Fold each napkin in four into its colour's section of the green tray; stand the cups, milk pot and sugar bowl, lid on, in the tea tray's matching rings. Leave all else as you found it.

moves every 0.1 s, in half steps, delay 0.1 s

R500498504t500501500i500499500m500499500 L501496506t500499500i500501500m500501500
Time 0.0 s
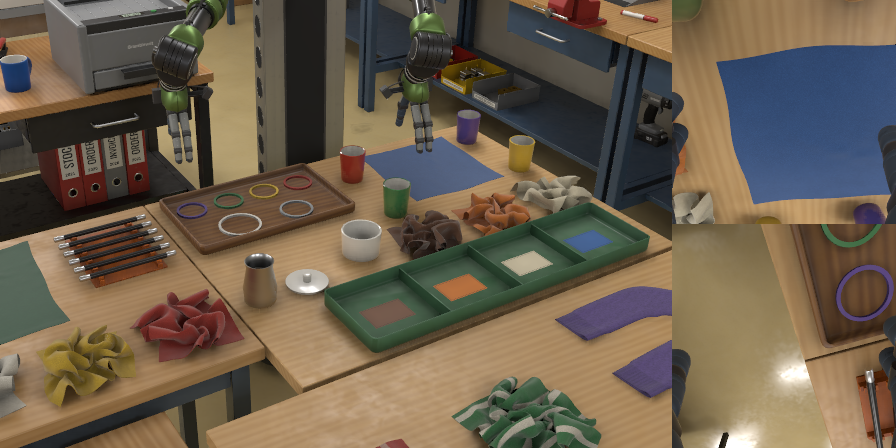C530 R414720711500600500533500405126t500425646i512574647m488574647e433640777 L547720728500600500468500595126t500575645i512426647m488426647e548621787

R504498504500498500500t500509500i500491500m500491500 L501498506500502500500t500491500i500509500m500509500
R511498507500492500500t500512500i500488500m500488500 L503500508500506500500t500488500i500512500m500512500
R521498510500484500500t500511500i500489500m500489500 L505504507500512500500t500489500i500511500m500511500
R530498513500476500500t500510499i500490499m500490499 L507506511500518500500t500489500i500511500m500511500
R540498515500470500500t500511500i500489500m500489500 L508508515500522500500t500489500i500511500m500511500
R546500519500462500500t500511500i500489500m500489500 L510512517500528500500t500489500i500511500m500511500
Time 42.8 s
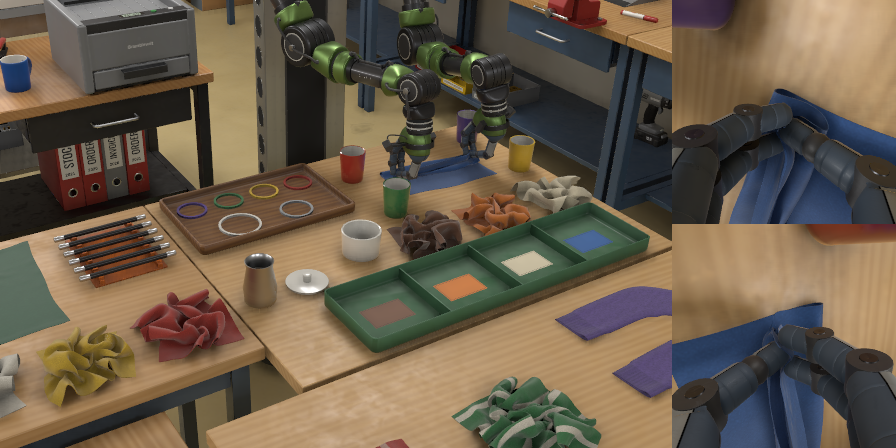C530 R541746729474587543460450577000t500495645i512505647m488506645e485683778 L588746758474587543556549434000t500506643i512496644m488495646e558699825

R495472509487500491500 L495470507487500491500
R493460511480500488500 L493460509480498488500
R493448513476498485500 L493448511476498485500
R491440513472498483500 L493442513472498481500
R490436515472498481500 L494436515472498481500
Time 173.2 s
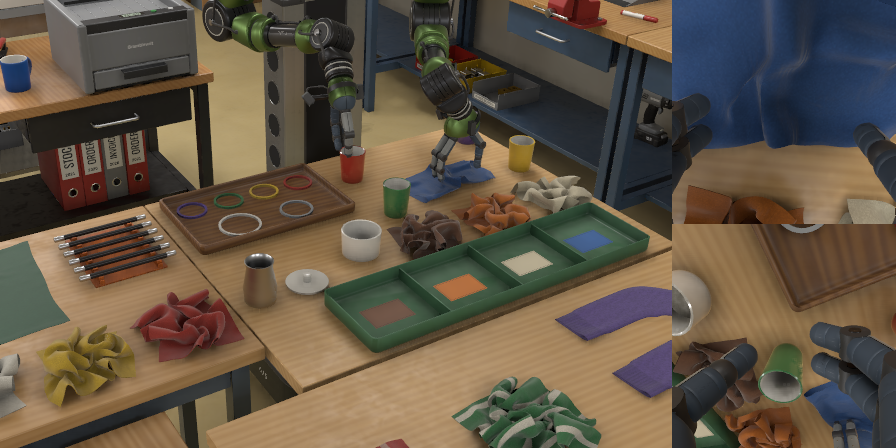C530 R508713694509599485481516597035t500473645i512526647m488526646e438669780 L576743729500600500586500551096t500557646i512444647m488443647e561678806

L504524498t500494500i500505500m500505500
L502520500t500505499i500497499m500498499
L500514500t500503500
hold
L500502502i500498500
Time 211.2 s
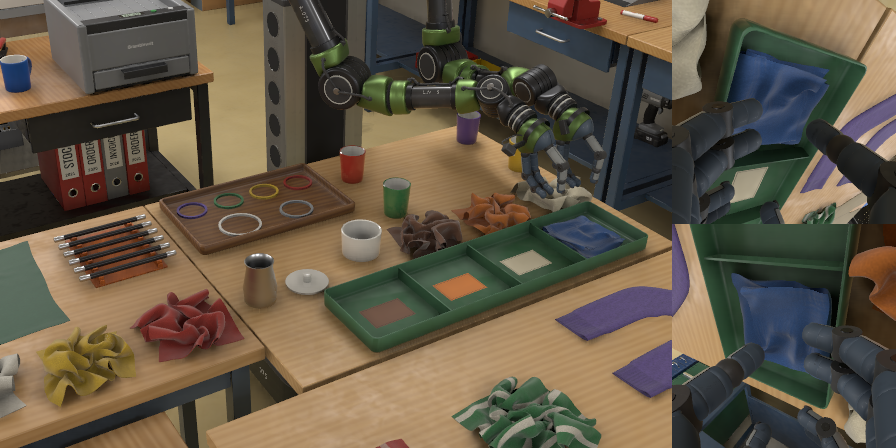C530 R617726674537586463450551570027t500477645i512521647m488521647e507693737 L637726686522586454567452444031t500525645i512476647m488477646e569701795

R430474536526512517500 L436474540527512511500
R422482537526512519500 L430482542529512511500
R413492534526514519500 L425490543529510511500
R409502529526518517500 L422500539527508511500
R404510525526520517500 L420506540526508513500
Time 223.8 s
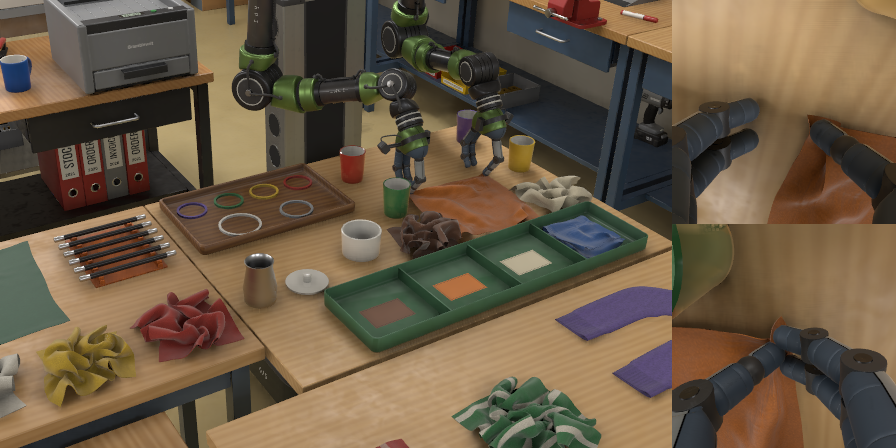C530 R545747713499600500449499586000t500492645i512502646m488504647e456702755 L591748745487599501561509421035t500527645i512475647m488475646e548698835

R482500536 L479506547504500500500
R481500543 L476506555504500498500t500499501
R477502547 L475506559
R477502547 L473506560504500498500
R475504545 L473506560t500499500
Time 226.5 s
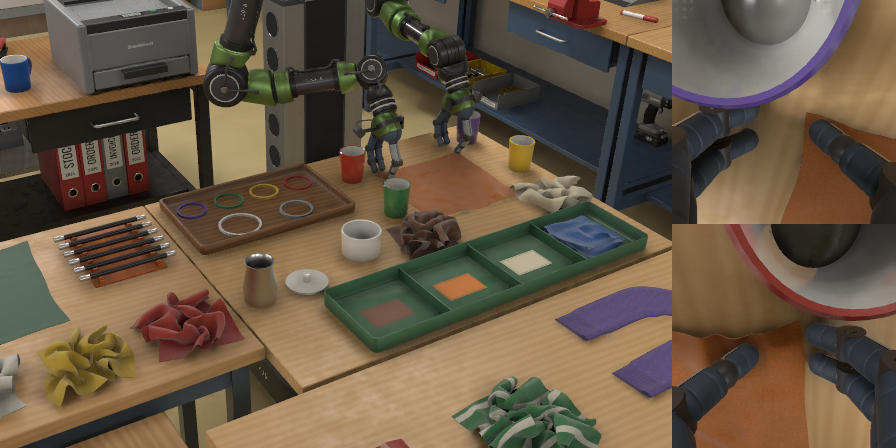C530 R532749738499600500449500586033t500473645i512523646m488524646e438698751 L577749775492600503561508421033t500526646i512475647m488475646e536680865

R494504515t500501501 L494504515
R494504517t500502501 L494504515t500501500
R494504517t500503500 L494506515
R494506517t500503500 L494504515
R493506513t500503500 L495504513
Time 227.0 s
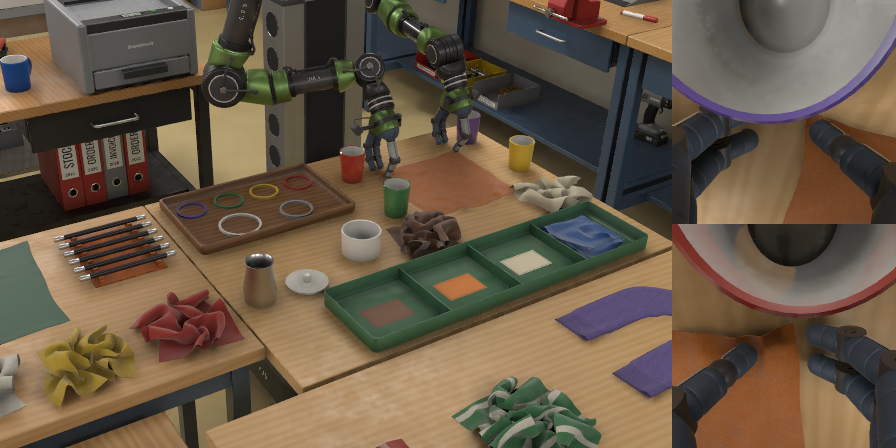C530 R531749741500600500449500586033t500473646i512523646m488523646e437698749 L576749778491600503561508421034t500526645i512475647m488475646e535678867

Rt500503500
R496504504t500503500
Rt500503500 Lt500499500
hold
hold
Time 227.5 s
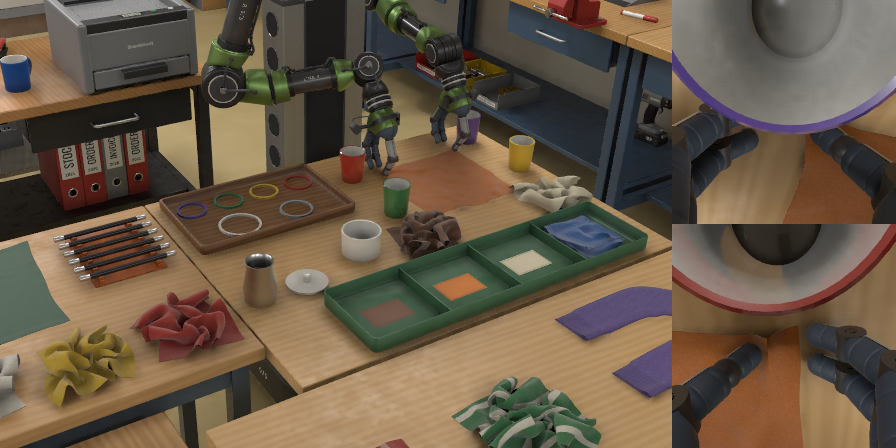C530 R530749743500600500449500586029t500477646i512523646m488523646e436698748 L576749779491600503561508421034t500526645i512475647m488475646e534677868

hold
R500496500502500500500 L498496500
R500486500 L500486498502500500500
R504476496 L501476492502502500500
R507468489t500499500 L504468483500504498500
R515468476 L510468465500506496500
R522468463 L518470448497506492500
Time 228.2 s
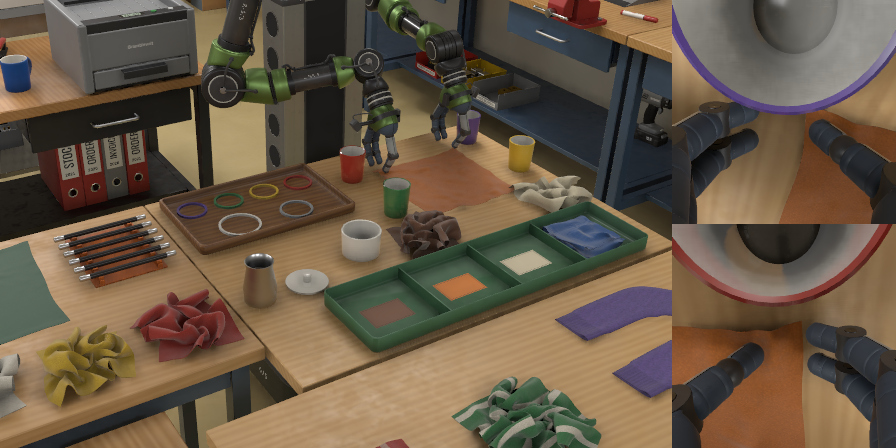C530 R530747743500600500449500586028t500478646i512523646m488523646e436698748 L576746779491600504561509421033t500526645i512475647m488475646e535677868

R527474453500498500500t500499500 L525478435497506492500
R530482446 L530486430497506492500
R530492446 L534494428497506494500
R530498446 L536498425497506494500
R528504446 L538502427
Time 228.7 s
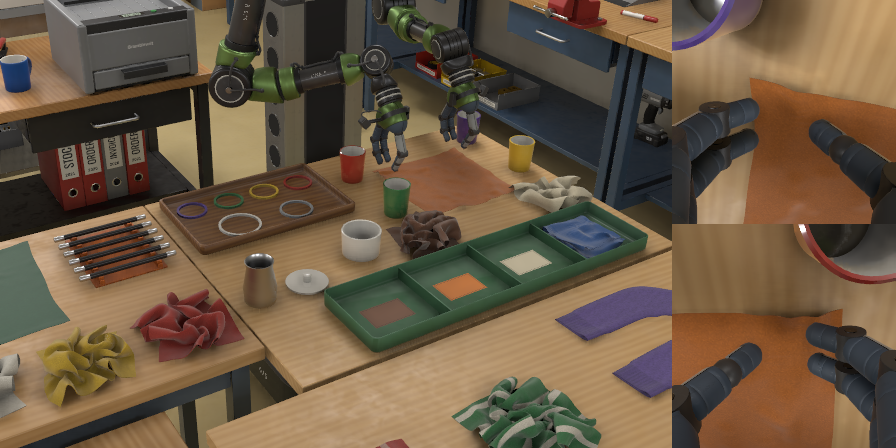C530 R536742734500600501448499585030t500476646i512523646m488523646e442699753 L581742767496600503558504418033t500526645i512475647m488475646e542686860

R528504448 L538504427498504496500
R527508453 L536508433498504496500
R523510459 L531510442498504496500
R518520468 L525518457
R513526476 L517526470
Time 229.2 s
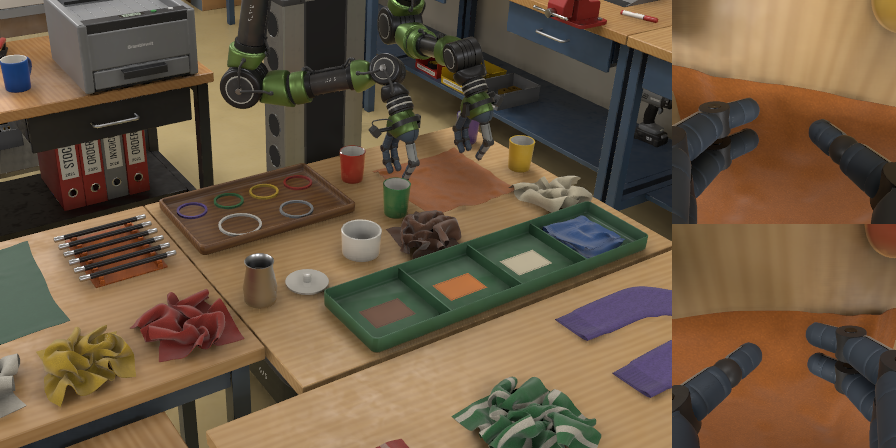C530 R541743724500600501448499585030t500476646i512523646m488523646e449701755 L588743753499600502555502417033t500526645i512475647m488475646e546694846

R508530485 L510530481
R503530492 L505530489
R502522496 L504522496
hold
L500504500
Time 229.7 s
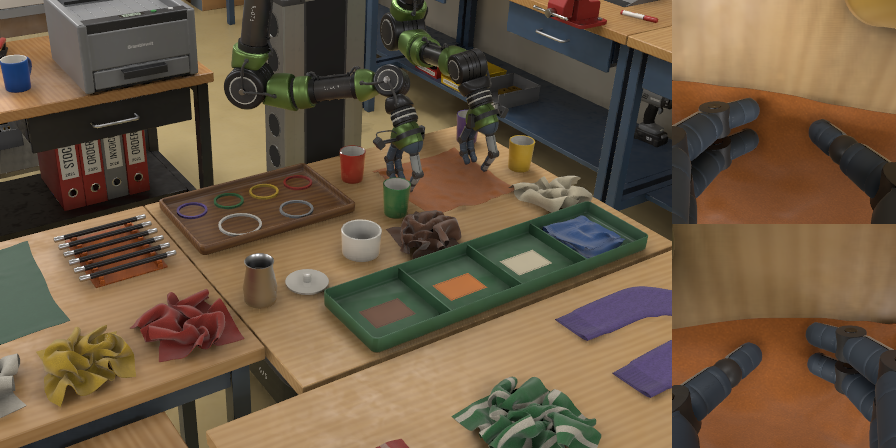C530 R543748720500600501448499585030t500476646i512523646m488523646e451701755 L590748748500600501555501416033t500526645i512475647m488475646e547696842

hold
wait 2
R498502502 L498502500
R498504502 L498506500
R498508500 L500508502
R500508500 L500510502
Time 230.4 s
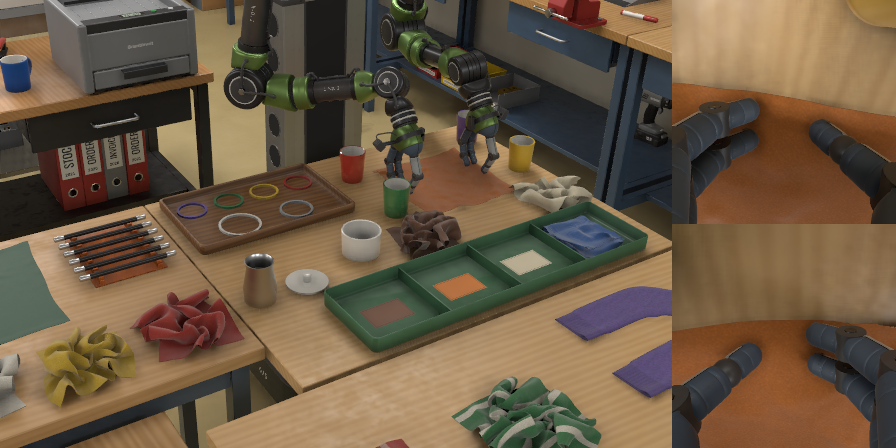C530 R543749720500600501448499585030t500476646i512523646m488523646e451701756 L590749748500600501555501416033t500526645i512475647m488475646e548696842

R498510500 L500512502
L498510502t500501501
R498508500
R500506500 L500508502
Ri500500501
hold
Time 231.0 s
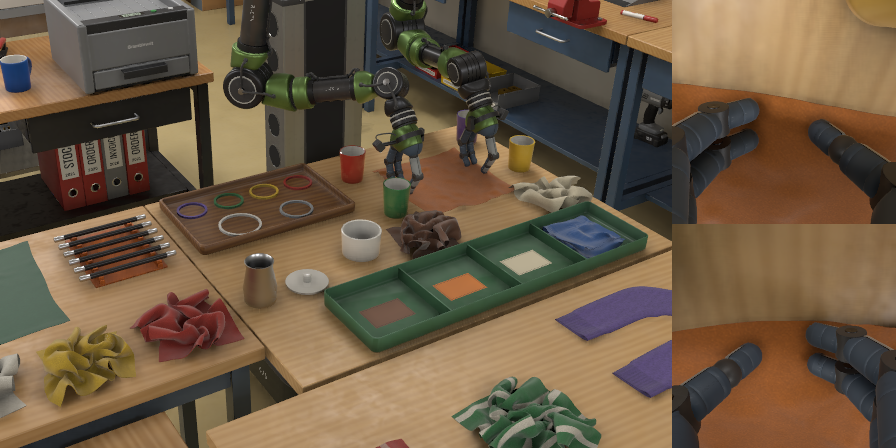C530 R543749721500600500448500585030t500476645i512523646m488523646e451701756 L590749748500600500555500416033t500525645i512475646m488475646e547696842

Rt500499500
Lt500502501
Rm500499501
hold
Rt500503501i500496501m500496501 Lt500497500i500504500m500504500
Rt500504500i500495500m500495500 Lt500495500i500505500
Rt500505500m500494500 Lm500504500
R498506500t500506500i500495500m500494500 L498508502t500495500i500505500m500504500
Ri500495500m500495500 Lt500496500i500504500m500504500
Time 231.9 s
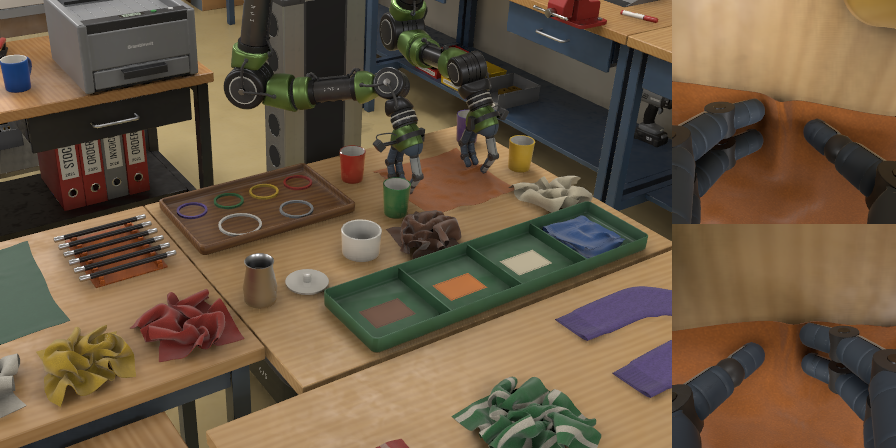C530 R543749720500600501448500585023t500478646i512519646m488518647e451701755 L591749748500600500555500416026t500522645i512479646m488479646e547696842

Rt500505500m500495500 Lt500496500i500504500m500504500
Rt500506500i500495500m500495500 Lt500496500i500504500m500504500
Rt500506500i500495500m500495500 Li500504500m500504500
Rt500506500i500495500m500495500 Lt500497501i500504501m500504501
Rt500506500i500495500m500495500 Lt500497501i500504501m500504501
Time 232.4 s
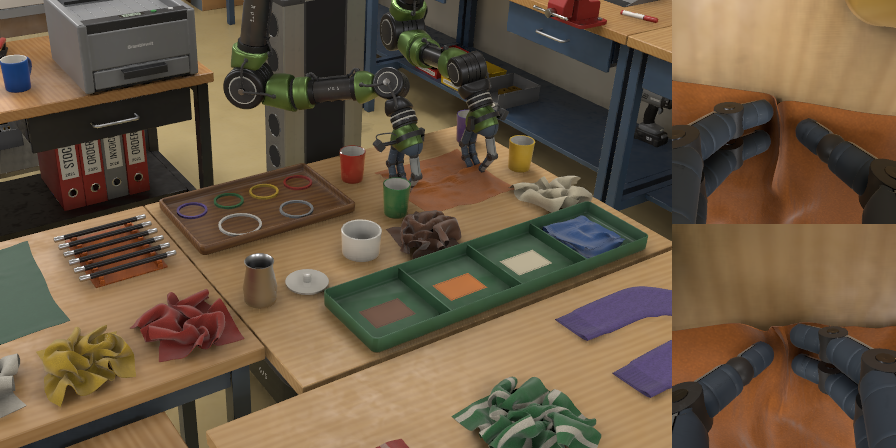C530 R543749720500600500448500585011t500484646i512513647m488512647e451701756 L591749748500600500555500416016t500517645i512484646m488484646e547696842

Rt500506500i500495500m500495500 Lt500497500i500504500m500504500
Rt500506500i500495500m500494500 Lt500496500i500505500m500505500
R498508502t500506500i500495500m500494500 Lt500496500i500505500m500505500
Rt500507499i500495500m500494499 L500506502i500505500m500505500
R498508502t500508499i500494500m500494499 Lt500496500i500505500m500505500
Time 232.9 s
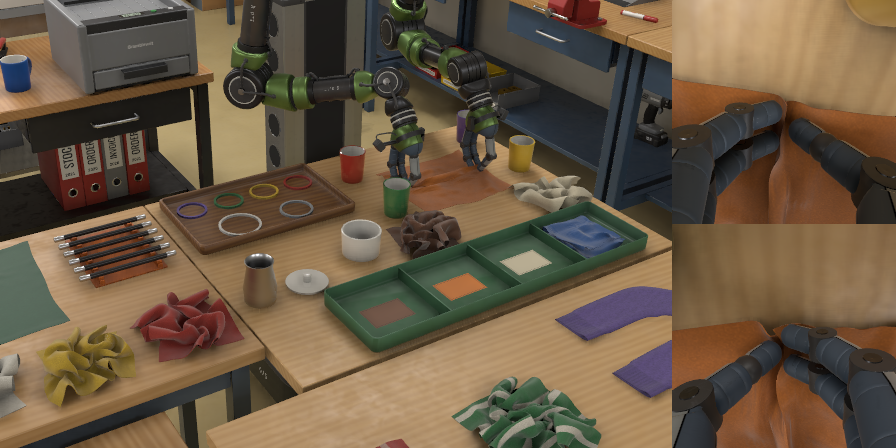C530 R543749720500600500448500585000t500490647i512507647m488506648e451701756 L590749748500600501555500416004t500511645i512491647m488491647e547696842

Rt500504498i500498499m500497499 Lt500496500i500505500m500505500
Rt500508496i500495497m500494497 Lt500496500i500505500m500505500
Rt500512495i500492496m500490496 Lt500501500i500506500m500501500
Rt500513495i500491497 Lt500499499i500504499m500502499
Ri500491497 Lt500495498m500505498
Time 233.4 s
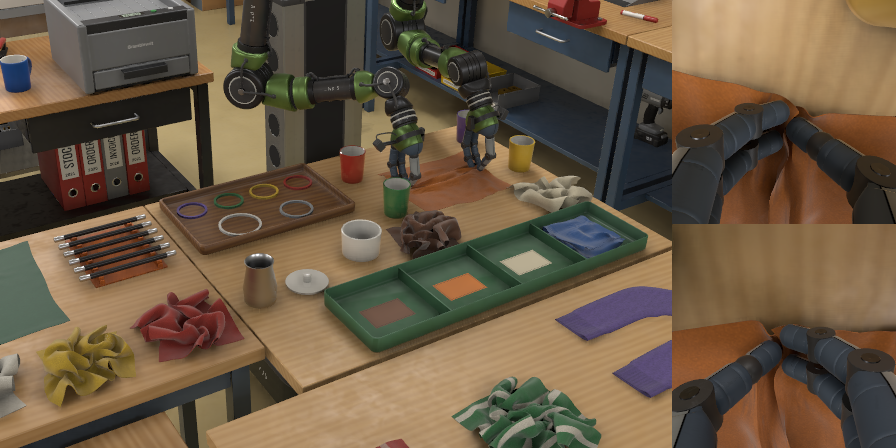C530 R543749720500600500448500585000t500490647i512506647m488505647e451701756 L590749748500600501555501416000t500511646i512496647m488493647e547696842

Lt500491497i500505497m500507497
Rt500513495m500491496 Lt500490496i500506497m500508497
R498506502t500518492i500488495m500487494 Lt500486494i500510495m500511495
R498504502t500522489i500485493m500484492 Lt500483492i500512494m500514494
L498504502
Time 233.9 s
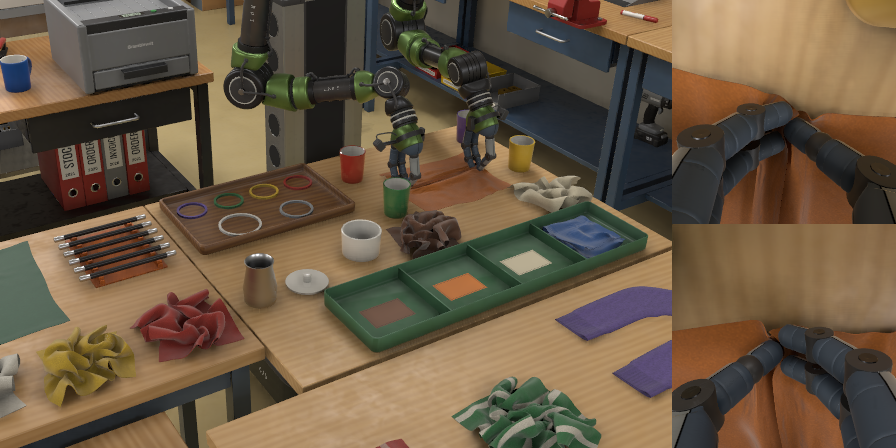C530 R543749720500600500448500585000t500491647i512505647m488504647e451701756 L591749748500600501555501416000t500508645i512497646m488494646e547696842

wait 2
Lm500513494
R496502500
R496500500 L500500500
R496496498 L500496500
R498490498 L500490500
R498482498 L498482500
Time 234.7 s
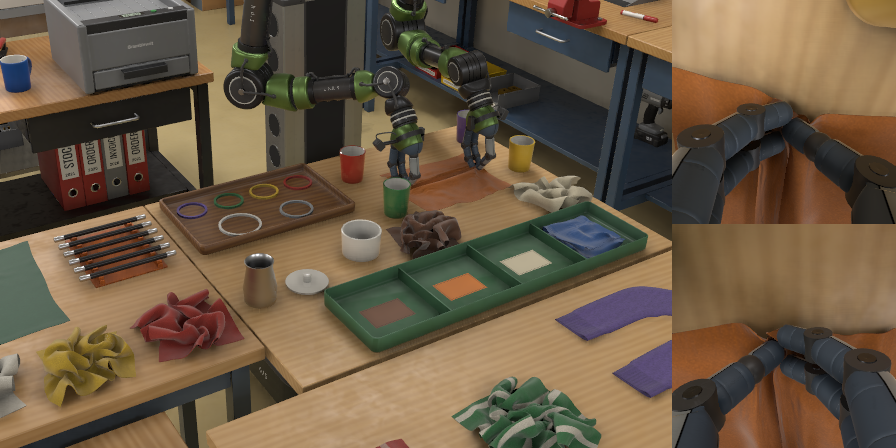C530 R543749720500600501448499585000t500491646i512504647m488504647e451701756 L590749748500600501555501416000t500508644i512497646m488495647e547696842

R500476500 L498476500
R500474500 L498472500
R500472500 L498472500
R500474500 L498474502
R500476502 L498478502
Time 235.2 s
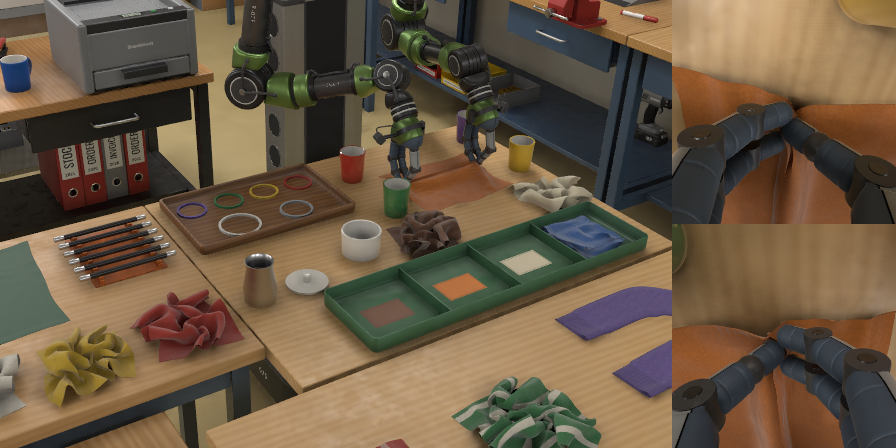C530 R543744720500600501448499585000t500492646i512504647m488504647e451701755 L590744748500600501555501416000t500507644i512497646m488495647e548696842

R500482502 L498482502
hold
hold
hold
hold
hold
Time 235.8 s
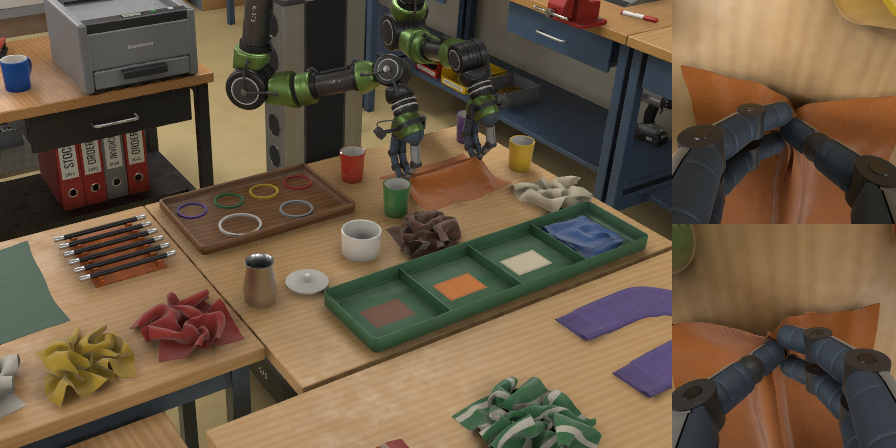C530 R543741720500600501448499585000t500492646i512504647m488504647e452702755 L590741748500600501555501416000t500507644i512497646m488495647e548696842

hold
R498494500 L498496500
R498482500e502484500 L498484500e500484500
R500466500e502466500 L498466500e500466500
R500448500e502450500 L500446502e500450500
R500434502e504444500 L500432502e500444498
R498430502e502444500 L500430502e500444498
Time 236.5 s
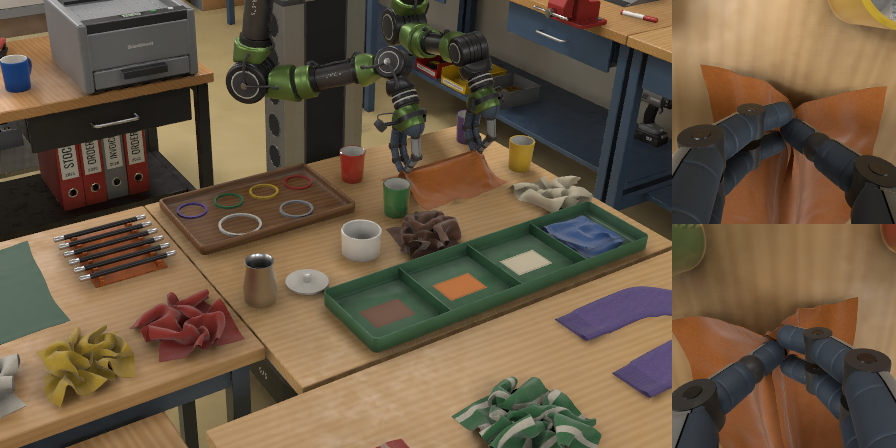C530 R543736720500600501448499585000t500492646i512504647m488504647e452698755 L590736748500600501555501416000t500507644i512497646m488495647e548692842

R498436502e502444500 L498436500e500444500
R498442500e500444500 L498442500e500444500
R498444500e500444500 L498444500e500444500
R498446500e500444500 L500446502e500444500
R500448500e500444500 L500448502e498444500
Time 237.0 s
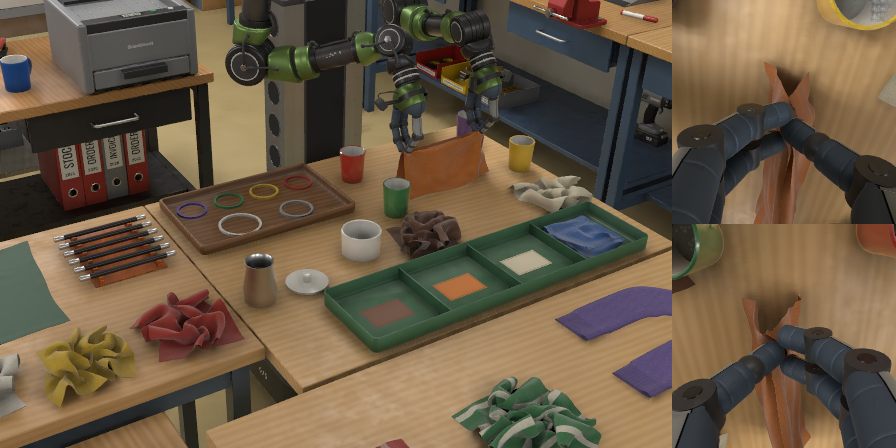C530 R543723720500600501448499585000t500492646i512504647m488504647e453687755 L590723748500600501555501416000t500507644i512497646m488495647e548681841

R500456500e498444500 L500456502e498442502
R500470500e498456500 L498470500e498456502
hold
hold
hold
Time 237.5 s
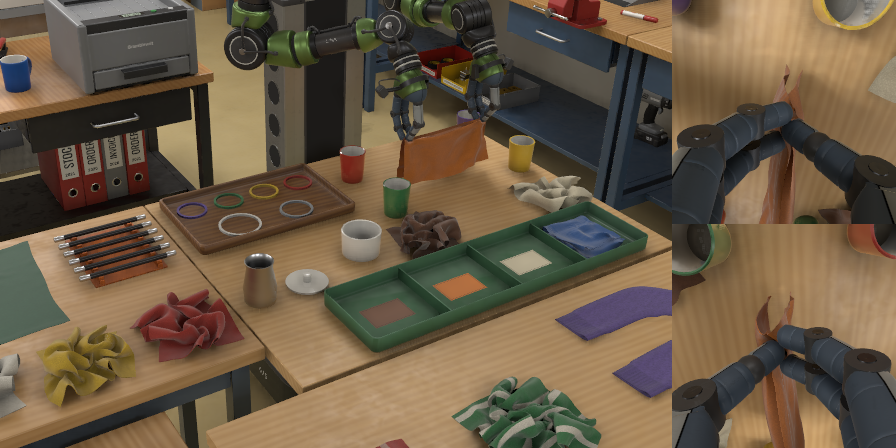C530 R543716720500600501448499585000t500492646i512504647m488504647e452677755 L590717748500600501555501416000t500507644i512497646m488495647e548671842

R498498502 L500498502
hold
hold
hold
R495498507502500502500 L495498507
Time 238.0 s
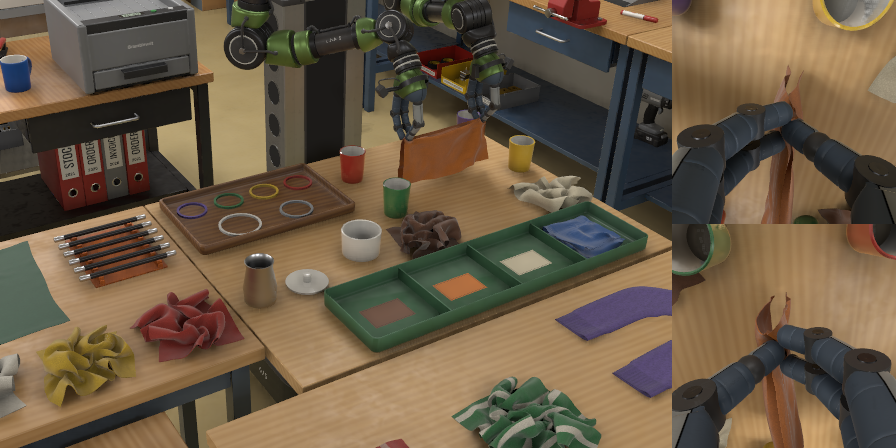C530 R543716720500600501448499585000t500492646i512504647m488504647e452677755 L590717748500600501555501416000t500507644i512497646m488495647e548671842

R491498513504500502500 L491496513502498502500
R485496526506500503500 L485494524506498503500
R480496535509502505500 L478494535509496505500
R475496541511502507500 L475496541511494507500
R473498543513502509500 L471498546513494509500
